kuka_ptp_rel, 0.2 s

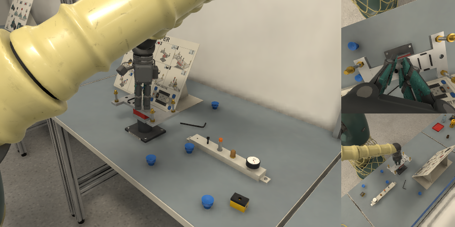R joints 124 34 45 115 -67 -57 -67, 656 -119 128, -4 5 -100, 77 63 0, 16. Torso joints 643. Camera -61 -647 576, 76 44 -48, 50 -87 -1

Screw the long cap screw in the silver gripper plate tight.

PTP_REL {A1 -1.66, A2 1.36, A3 2.36, A4 0.19, A5 -1.51, A6 -3.34, A7 -21.61}
